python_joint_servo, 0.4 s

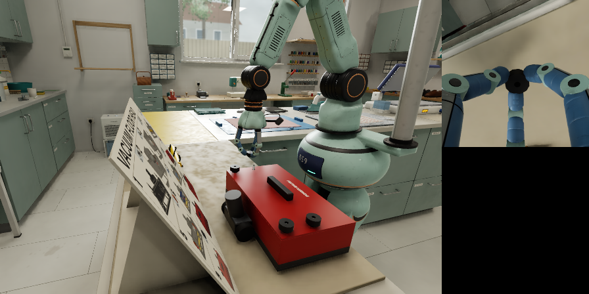R joints -1 20 132 0 23 -35, 349 8 69, 0 0 -100, 80 60 0, 19, tips 0 -16 146, 16 9 147, -15 9 146. Torso joints 311. Base. Camera 690 705 353, -30 -90 -33, -95 31 2
arm.servo_j([-0.020, 0.341, 2.308, 0.000, 0.404, -0.617])
arm.gripper.move(0.019)
arm.move_thumb(0.000, -0.016, 0.146)
arm.move_index(0.016, 0.009, 0.147)
arm.move_middle(-0.015, 0.009, 0.146)
torso.move(0.311)
base.move(0.000, 0.000, 0.000)

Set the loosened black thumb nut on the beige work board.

arm.servo_j([0.056, 0.424, 2.349, 0.012, 0.283, -0.180])
arm.gripper.move(0.004)
arm.move_thumb(0.001, -0.006, 0.141)
arm.move_index(-0.004, -0.001, 0.135)
arm.move_middle(-0.001, 0.003, 0.138)
